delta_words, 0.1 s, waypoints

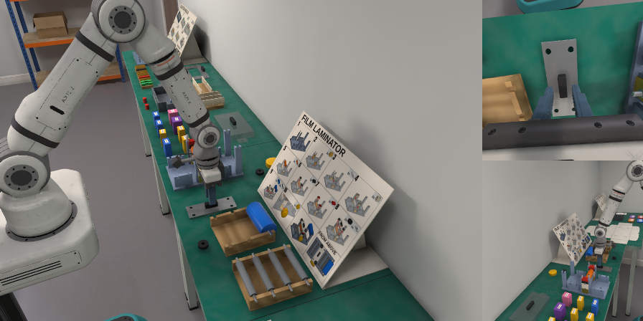R -111 743 939, 0 100 0, -33 0 94, 29. Base. Camera 789, -1 55 84, 100 3 0

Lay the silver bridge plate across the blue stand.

R down 22 away 1 tipaway 0 B500500500
